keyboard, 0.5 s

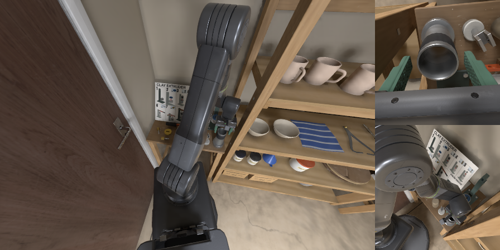R 220 642 467, 0 100 0, -98 0 18, 76. Camera 794, 0 78 63, 100 0 0

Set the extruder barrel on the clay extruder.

> x50
